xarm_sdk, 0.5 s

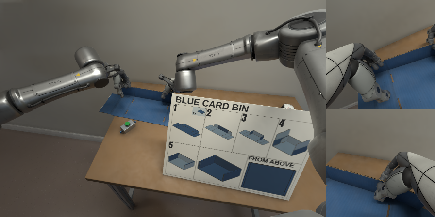R 705 -99 886, 15 47 -87, 91 -40 -5, 0, tips 19 45 119, 19 59 122, 7 48 68, -11 47 59. L 714 86 935, -13 -20 -97, -97 25 8, 63, tips 12 -12 134, 25 -91 136, 7 -91 135, -11 -93 131. Base. Head -9 47. Camera 132 -12 1408, 67 -10 -73, -15 -99 0
right.set_servo_cartesian([704.9, -99.0, 886.5, -176.4, -29.1, 64.4])
right.set_gripper_position(0)
right.move_thumb(19.0, 44.9, 119.5)
right.move_index(19.4, 59.3, 122.3)
right.move_middle(6.6, 48.2, 67.9)
right.move_ring(-10.9, 47.1, 59.2)
left.set_servo_cartesian([713.9, 86.4, 934.9, 175.1, -13.2, -103.3])
left.set_gripper_position(516)
left.move_thumb(12.2, -11.9, 133.9)
left.move_index(25.0, -91.1, 135.8)
left.move_middle(6.5, -91.0, 135.3)
left.move_ring(-11.1, -93.0, 131.3)
base.move(0.0, 0.0, 0.0)
head.move(-8.6, 47.0)

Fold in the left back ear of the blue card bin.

right.set_servo_cartesian([705.4, -98.8, 875.9, -176.4, -29.8, 64.0])
right.move_thumb(21.5, 68.5, 107.6)
right.move_index(24.5, 36.6, 106.5)
right.move_middle(6.6, 47.5, 68.5)
right.move_ring(-10.8, 46.5, 60.3)
left.set_servo_cartesian([769.6, 106.9, 916.4, 169.3, -16.2, -95.7])
left.set_gripper_position(409)
left.move_thumb(13.4, -18.7, 133.9)
left.move_index(24.9, -83.9, 135.5)
left.move_middle(6.5, -84.0, 135.3)
left.move_ring(-11.1, -84.8, 131.3)
base.move(0.0, 0.1, 0.0)
